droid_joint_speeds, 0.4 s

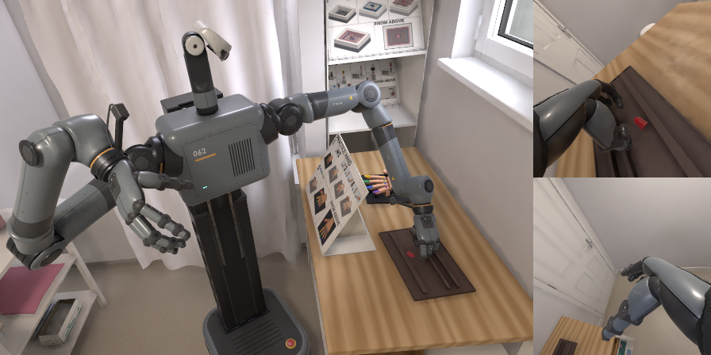R joints 29 70 22 122 -93 91 -89, 449 -187 576, 23 77 -59, 88 -43 -22, 96, tips 17 -13 122, 29 106 123, 6 107 125, -18 107 121. L joints 7 93 -66 89 14 17 58, 410 511 31, 0 0 -100, -91 42 0, 17, tips 17 -23 107, 26 -70 108, 6 -44 75, -13 -40 66. Torso joints 752. Base. Camera 965 -244 953, -76 33 -56, 46 88 -11

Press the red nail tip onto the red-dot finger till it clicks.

[0.00, 0.00, 0.00, 0.00, 0.00, 0.00, 0.00, 0.00, 0.000, 0.000, 0.000, 0.000, 0.000, 0.000, 0.000, 0.000, 0.000, 0.000, 0.000, 0.000, 0.02, -0.06, -0.01, -0.03, -0.01, -0.03, -0.01, 0.82, 0.000, 0.000, 0.000, 0.000, 0.000, 0.000, 0.000, 0.000, 0.000, 0.000, 0.000, 0.000, 0.000, 0.000, 0.000, 0.000]
